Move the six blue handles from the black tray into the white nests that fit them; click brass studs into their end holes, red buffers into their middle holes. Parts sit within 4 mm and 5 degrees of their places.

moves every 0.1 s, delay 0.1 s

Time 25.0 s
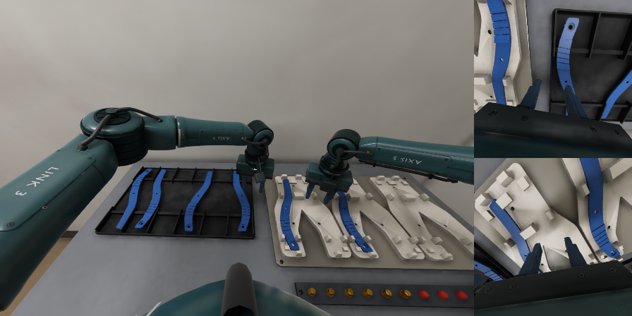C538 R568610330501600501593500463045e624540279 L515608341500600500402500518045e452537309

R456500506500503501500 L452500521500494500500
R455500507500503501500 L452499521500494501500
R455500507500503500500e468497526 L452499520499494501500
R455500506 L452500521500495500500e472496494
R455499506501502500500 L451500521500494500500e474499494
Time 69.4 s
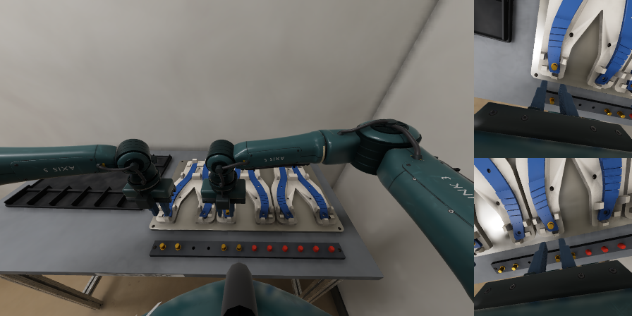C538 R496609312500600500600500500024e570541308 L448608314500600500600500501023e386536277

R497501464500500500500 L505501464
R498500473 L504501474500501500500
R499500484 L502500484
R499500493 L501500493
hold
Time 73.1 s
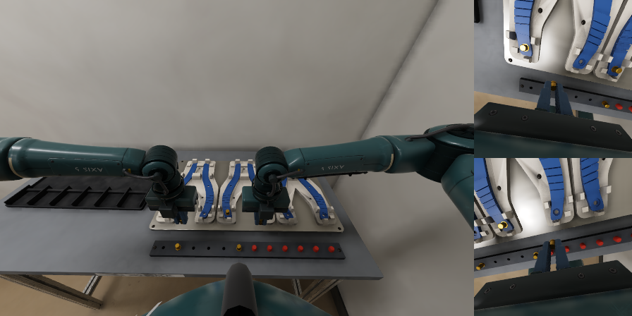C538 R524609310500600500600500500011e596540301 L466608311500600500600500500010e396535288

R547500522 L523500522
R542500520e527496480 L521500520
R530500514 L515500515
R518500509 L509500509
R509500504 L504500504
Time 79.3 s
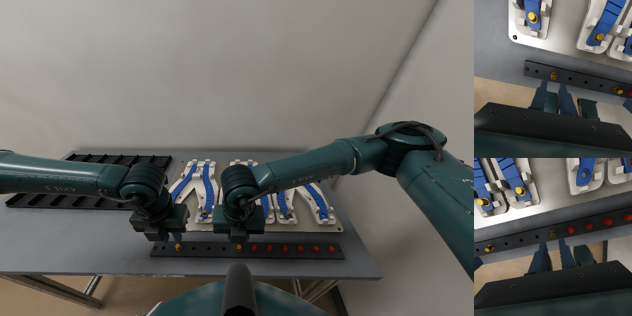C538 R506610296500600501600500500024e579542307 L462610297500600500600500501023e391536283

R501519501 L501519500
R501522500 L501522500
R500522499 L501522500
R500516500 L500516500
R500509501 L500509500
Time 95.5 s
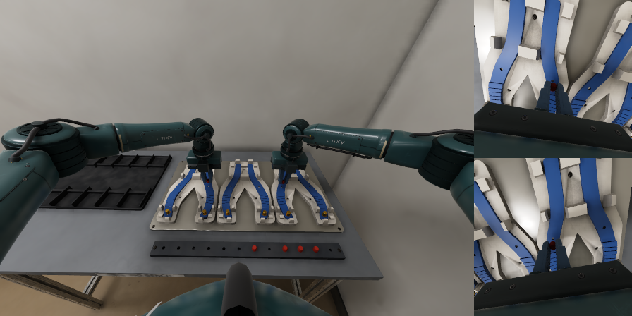C538 R548614352500600500600500500012e600543299 L476614354500600501600500501011e422542304

R500508500 L500508500
R500506500 L500506500
R500504500 L500504500
R500503500 L500503500
hold
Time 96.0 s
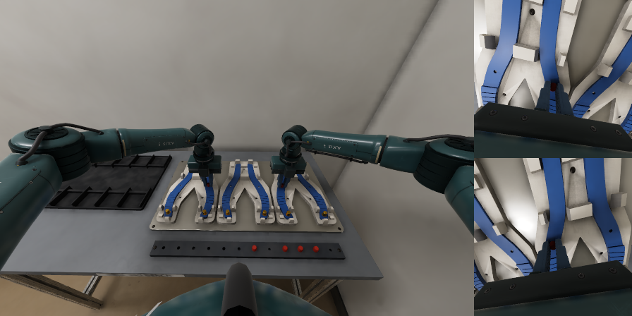C538 R548618352500600500600500500012e599546299 L475618353500600501600500501012e423544305

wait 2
R500501500 L501502500
R500503500 L501503500
R500506500 L501506500
R500509500 L501509500
R500511500 L501511500
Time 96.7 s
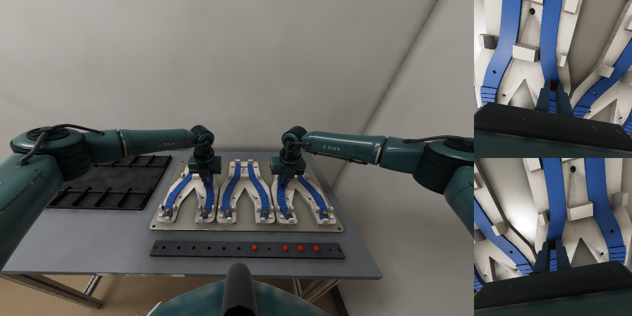C538 R548619352500600500600500500013e599546300 L475618354500600501600500501012e423544305

R500512500 L501512500
R500512500
L501511500
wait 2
R500506500 L501506500
R500501500499500500511 L501501500498500500511
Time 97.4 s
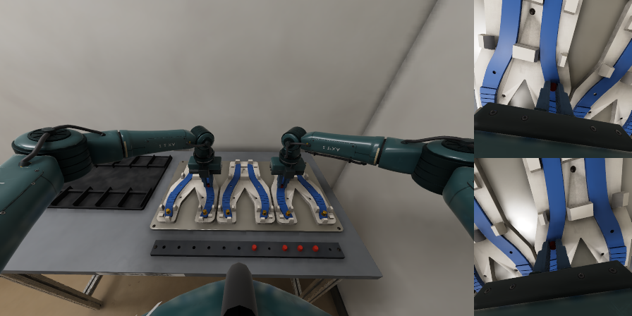C538 R548619353500600501600500500013e599546301 L475619354500600501600500501012e423544306

R500499500 L501500500
hold
hold
hold
hold
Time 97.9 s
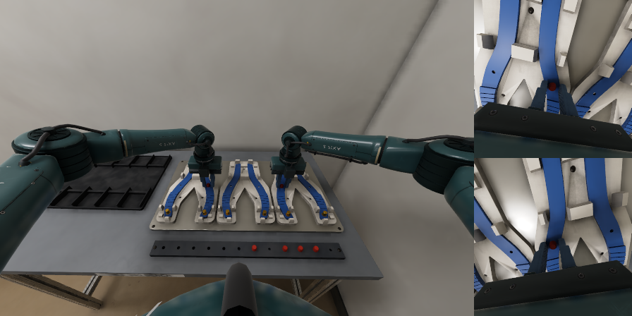C538 R548619352500600500600500500024e599546299 L476618353500600500600500501023e423544305

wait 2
R500496500 L500496500
R500491500 L500491500
R500484499 L500483499
R500480495e505487498 L502479496
R500482487e509486495 L506482487e498493500
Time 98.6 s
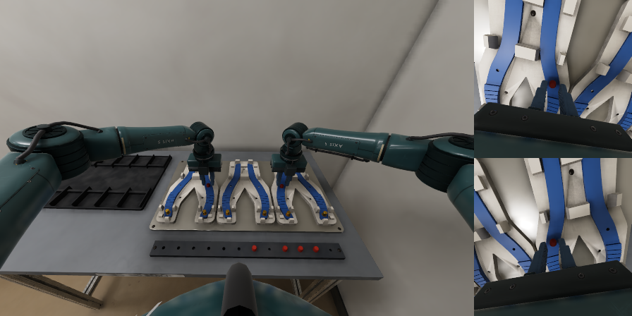C538 R548615352500600500600500500024e600544299 L475615353500600500600500501023e422542304

R500488477 L512488477e495492498
R501495467 L517495466e495493498
R501498460 L520498458e496492498
R501501455 L522501455500500500500
R501500455 L523501455
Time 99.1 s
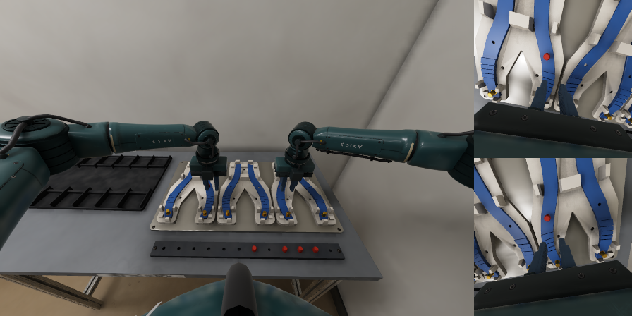C538 R548610338500600500600500500024e608539294 L483609339500600500600500501023e420538303

R501500456 L523500455500500500500
R501501455 L522500455
R501501455 L522500455
R501500456 L522501455500500500500
R501500458 L521501457
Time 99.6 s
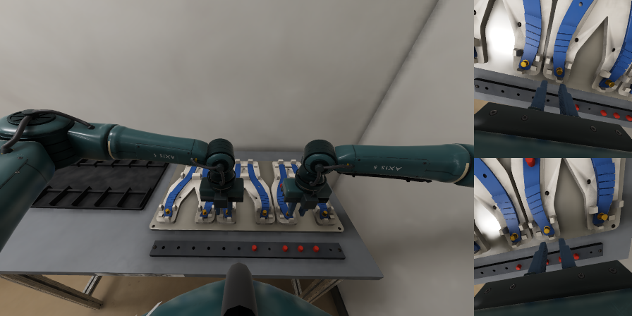C538 R549609311500600500600500500024e619539284 L497608312500600500600500501023e426536305

R501501462 L519500463
R500501472 L514500473
R500500483e502498497 L509500483
R500500493 L504500492
R500500498
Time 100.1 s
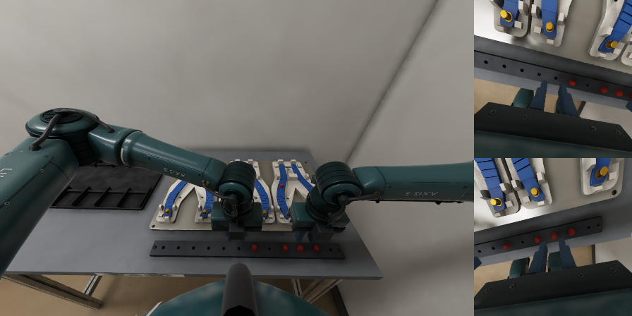C538 R550609296500600500600500500024e622539281 L505609298500600500600500501023e433537307

hold
hold
hold
R500503500
R501508500
R501515500
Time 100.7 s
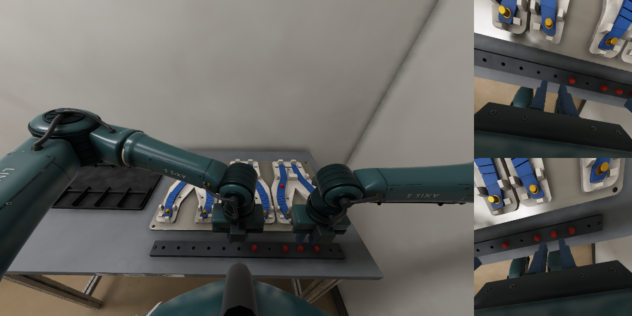C538 R550610296500600500600500500024e622539281 L505609297500600500600500501023e434537307

R502520500
R501522501
R501522500
R500517500
R500510500
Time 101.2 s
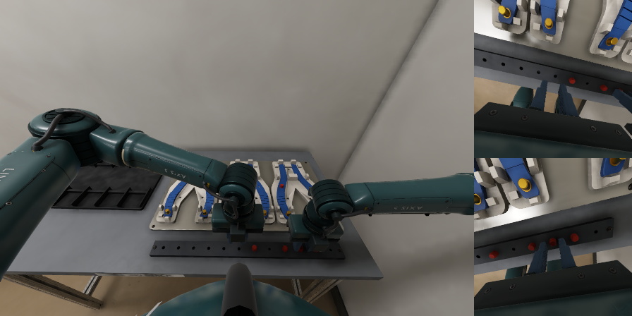C538 R550621296500600500600500500024e622544281 L505609297500600500600500501023e434537307

R500504500
R500501500
hold
R500500500500500500477
hold
hold
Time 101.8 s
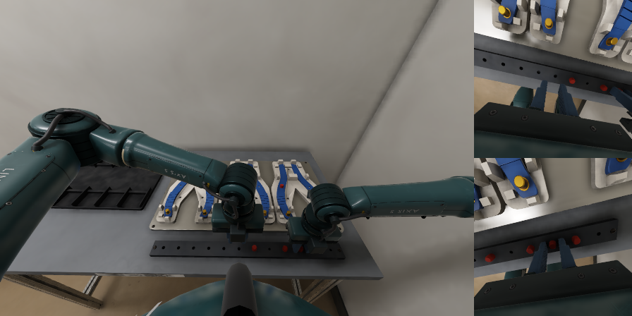C538 R550622296500600500600500500021e621546282 L505609297500600500600500501023e434537307

hold
hold
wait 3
R500494500
R500487500
R501478501 L501500500
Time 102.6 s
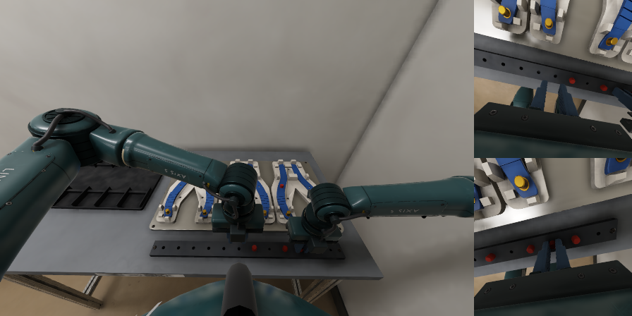C538 R550621296500600500600500500012e622545282 L505609297500600500600500501023e434537307

R503472504 L503500500
R507475513e505485494 L508500500
R513483522e505489493 L513500499
R520492532e506495492 L519501499
R525498540e504498494 L524501499
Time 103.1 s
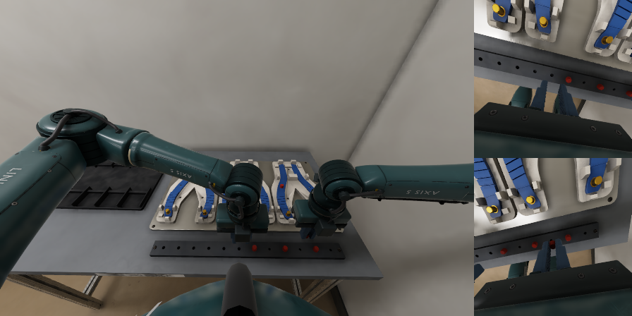C538 R553610301500600500600500500012e624539279 L508608297500600500600500501023e437537308

R527500545e503498497 L527500500
R527500545e499499501 L527500500
R527500544e498499503 L526500500
R526500545 L526500499
R526500545 L526499499
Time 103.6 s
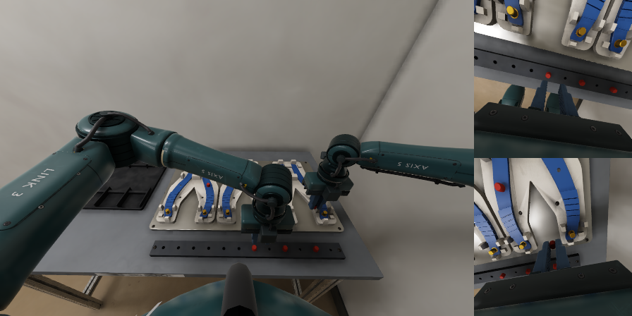C538 R567609324500600499600500500012e625539278 L522609297500600500600500501023e451538309

R526500544 L526501499
R525500541 L524500500
R522500537 L522500499
R516500527 L516500499
R510500517 L510500500
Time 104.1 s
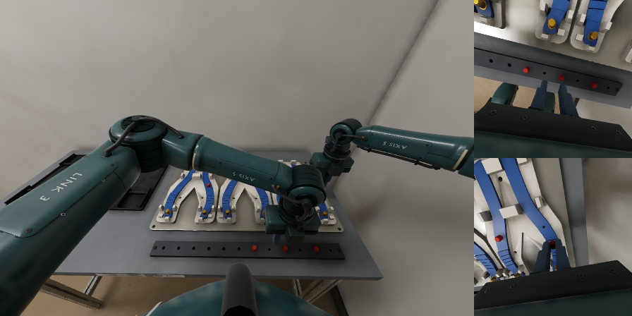C538 R580609347499600499600501500012e619540284 L535609297500600500600500502023e464540307

R504500508 L505500500
hold
hold
hold
hold
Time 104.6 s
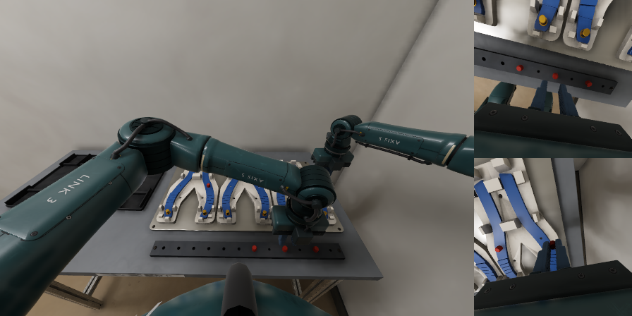C538 R583609352500600500600500500012e617541286 L538609297500600500600500501023e466540307

L501503501
L502507501
L503514501
L503520502
L502522501
L502521500
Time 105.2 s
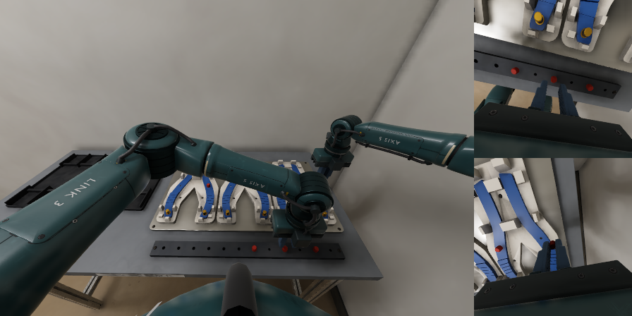C538 R583609352500600500600500500012e617541286 L539615297500600500600500501023e468544306

L501516499
L500510500
L500505501
hold
hold
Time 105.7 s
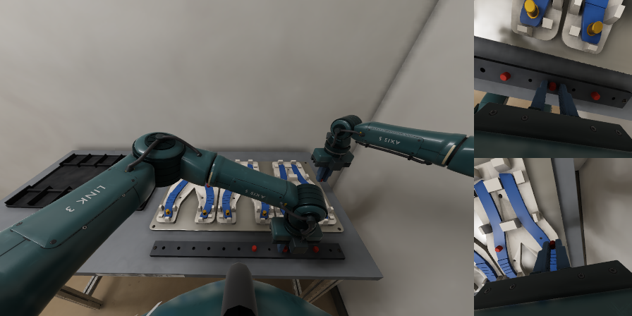C538 R583609352500600500600500500012e617541286 L540622297500600500600500502023e469548306

L500500500500500500477
hold
hold
hold
L500501500
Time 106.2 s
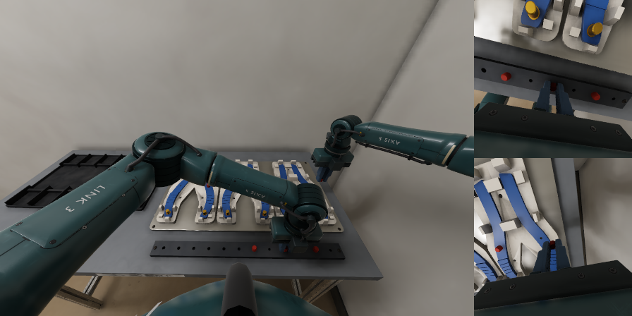C538 R583609352500600500600500500012e618541286 L540622298499600500600501502012e469547306

hold
hold
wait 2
L500494500
L500487500
L499478501
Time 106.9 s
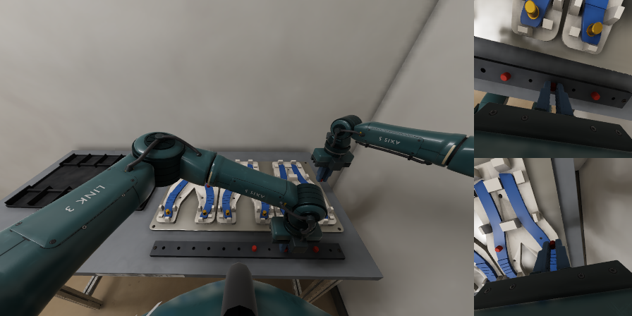C538 R583609352500600500600500500012e617541286 L540621298500600500600500501011e469547306

L497472504
R499500500 L492476511
R497500500 L486484519
R495500500 L479492528
R495500500 L475497535
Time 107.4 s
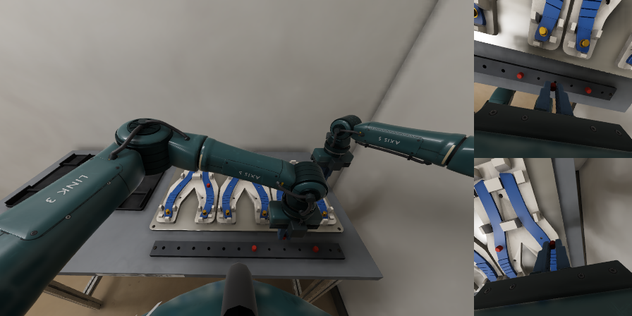C538 R582609352500600500600500500012e617541286 L536610302500600500600500501011e463541307

R495500500 L473500538
R495500500 L472500538500500501500
R495500500 L471500539
R495500500 L472500539
R495500500 L473500538
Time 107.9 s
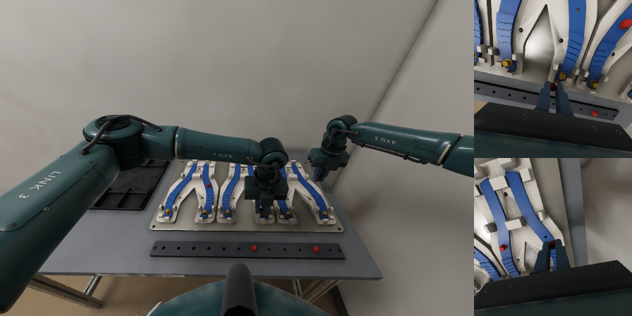C538 R580609352500600500600500500012e616541287 L521609322500600500600500501011e450540309

R495500500 L472500538
R495500500 L472500538500500500500
R495500501 L473500538
R495500501 L474499536
R496500500 L477499532
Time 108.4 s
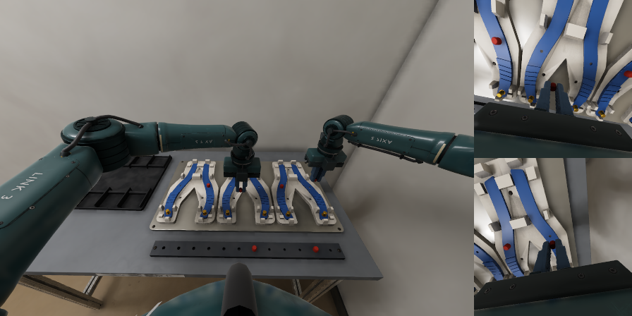C538 R577609352500600500600500500012e615541288 L504609344500600500600500501011e440541308

R497500499 L484500523
R498500500 L490500514
L495500506
L498500502
hold
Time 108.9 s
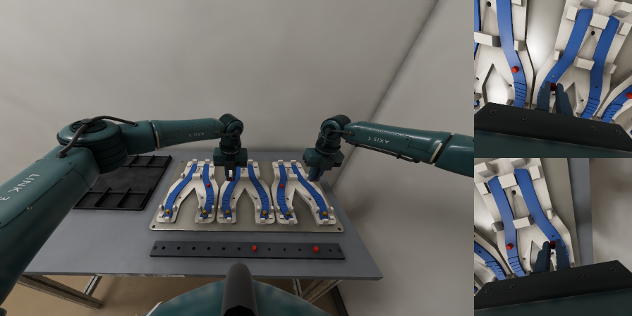C538 R576609352500600500600500500012e615541289 L497609353499600500600501501011e440542308

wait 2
R500503500 L501503501
R500507500 L501507502
R500513500 L500513502
R500517500 L500516502
R500515500 L500515501
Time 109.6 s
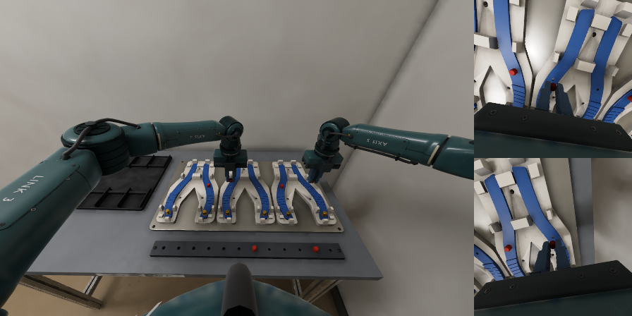C538 R576613352500600500600500500012e614543289 L497613354499600500600501501011e441545308

R500512500 L500511500
R500508500 L500508500
R500506500 L500506500
R500504500 L501504500
R500503500 L501503500
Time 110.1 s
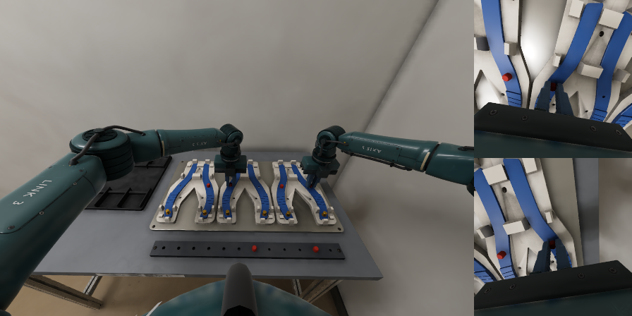C538 R575618352500600500600500500012e614545289 L497618354499600500600501501012e441547308

hold
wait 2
R500503500 L500502500
R500504500 L500504500
R500507500 L500507500
R500510500 L500510500499500500500
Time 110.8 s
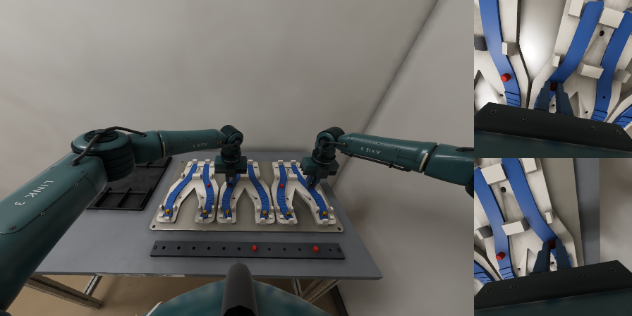C538 R576619352500600500600500499012e614545290 L498619355499600501600501501012e442547309

R501512500 L500511500
R501512500 L500511500
R500512500
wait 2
R501506500 L500506500
R501501500499500500511 L500501500499500500511
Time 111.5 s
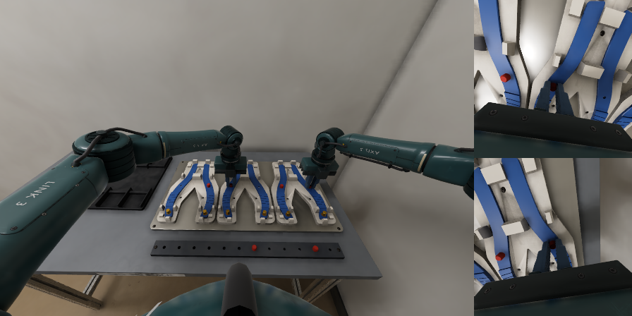C538 R576619353500600501600500499013e614546291 L497619355500600501600500502012e442548309

R500500500 L500500500
R500498500
hold
hold
hold
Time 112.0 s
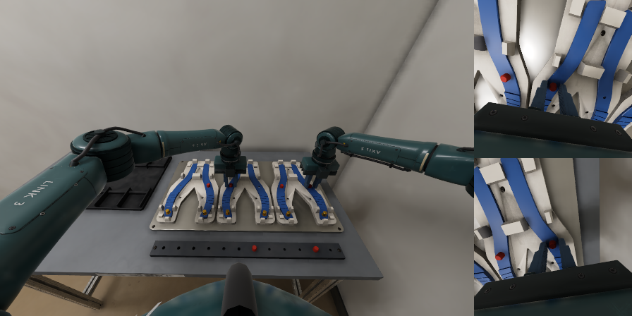C538 R576619352500600500600500499024e614545290 L497619354500600500600500502023e441547308

R500496500 L500496500
R500491500 L500491500
R499484499 L500484499
R498480496 L501480496
R496482487 L504482487
